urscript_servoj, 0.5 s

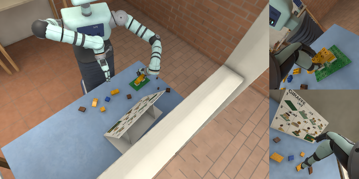R joints 132 41 -104 110 -121 76 -101, 484 3 285, 0 0 -100, 100 0 0, 81, tips 13 -10 103, 18 89 104, 3 89 105. L joints 52 57 -41 85 155 -138 -61, 436 287 92, 0 1 -100, 87 49 0, 26, tips 13 -19 104, 17 -57 105, 3 -58 105. Torso joints 220. Camera 1169 -124 1156, -50 24 -83, 36 93 6
servoj([2.3108, 0.7199, -1.8188, 1.9274, -2.1166, 1.3335, -1.7595]) # right
rq_move(0) # right
set_thumb([0.013, -0.010, 0.103]) # right
set_index([0.018, 0.089, 0.104]) # right
set_middle([0.003, 0.089, 0.105]) # right
servoj([0.9161, 0.9960, -0.7231, 1.4868, 2.7101, -2.4132, -1.0566]) # left
rq_move(172) # left
set_thumb([0.013, -0.019, 0.104]) # left
set_index([0.017, -0.057, 0.105]) # left
set_middle([0.003, -0.058, 0.105]) # left
set_torso([0.220])

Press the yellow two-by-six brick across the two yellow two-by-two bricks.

servoj([2.3121, 0.7204, -1.8182, 1.9275, -2.1158, 1.3342, -1.7602]) # right
servoj([0.9227, 0.9935, -0.7986, 1.5228, 2.6762, -2.3820, -1.1568]) # left
rq_move(218) # left
set_thumb([0.014, -0.036, 0.100]) # left
set_index([0.018, -0.047, 0.102]) # left
set_middle([0.004, -0.051, 0.103]) # left
